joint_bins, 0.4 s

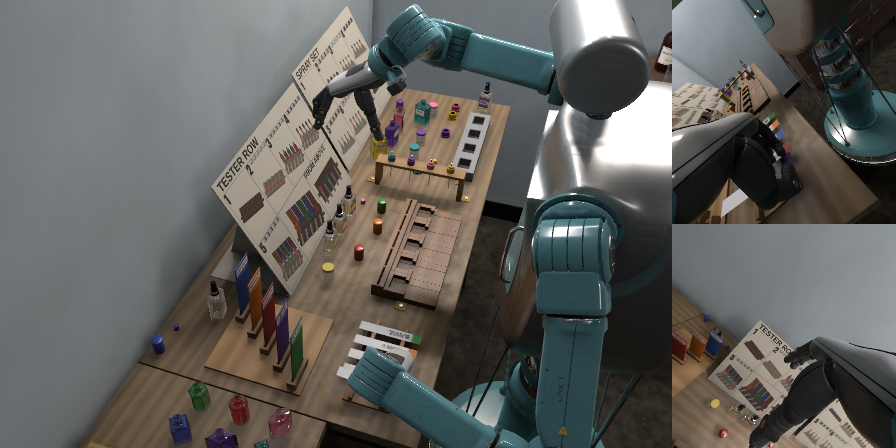R joints 101 6 -62 98 56 -115 76, 482 14 379, 0 0 -100, 100 0 0, 96, tips 15 -12 123, 21 106 124, 4 106 125. L joints -12 41 11 121 79 -90 -72, 282 296 29, 0 0 -100, -3 100 0, 5, tips 17 -32 106, 18 -61 107, 7 -42 74. Torso joints 294. Base. Camera 148 934 1030, 27 -69 -67, -93 -36 0

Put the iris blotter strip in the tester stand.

128 128 128 128 128 128 128 255 128 128 128 128 128 128 128 128 128 153 114 89 168 103 121 186 13 128 128 128 128 128 128 128 128 128 128 128 128 128
